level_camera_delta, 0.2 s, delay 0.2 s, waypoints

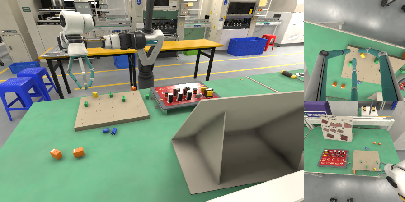R -333 340 692, 5 98 -18, 100 -5 1, 31, tips 0 -22 199, 19 11 200, -19 11 199. Base. Camera 398, 0 53 85, 100 0 0

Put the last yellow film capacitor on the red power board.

R507496498505559491499t500500500i500500500m500500500 B500500501
